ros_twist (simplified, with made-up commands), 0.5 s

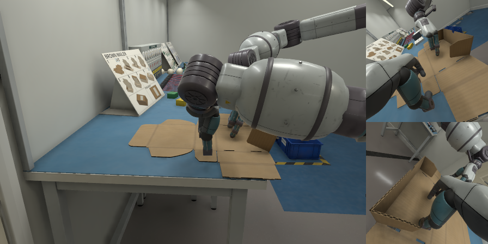R 751 -16 23, 24 -1 -97, 2 100 0, 46, tips 20 12 153, 21 102 154, 9 54 93. L 845 181 40, 0 -12 -99, 0 99 -12, 32, tips 23 -22 137, 24 -95 139, 8 -54 93. Base. Camera 870 829 332, 6 -94 -32, -100 -7 0

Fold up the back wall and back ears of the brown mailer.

right_twist: {linear: {x: 0.000, y: 0.000, z: -0.003}, angular: {x: 0.00, y: 0.00, z: 0.00}}
right_gripper: {position: 0.045}
right_thumb: {thumb_x: 0.002, thumb_y: 0.003, thumb_z: -0.001}
right_index: {index_x: 0.002, index_y: 0.000, index_z: 0.000}
right_middle: {middle_x: 0.000, middle_y: 0.000, middle_z: 0.000}
left_twist: {linear: {x: 0.002, y: 0.002, z: -0.070}, angular: {x: 0.00, y: 0.00, z: -0.02}}
left_gripper: {position: 0.033}
left_thumb: {thumb_x: 0.000, thumb_y: 0.000, thumb_z: 0.000}
left_index: {index_x: 0.000, index_y: 0.000, index_z: 0.000}
left_middle: {middle_x: 0.000, middle_y: 0.000, middle_z: 0.000}
cmd_vel: {linear: {x: 0.000, y: 0.000}, angular: {z: 0.000}}
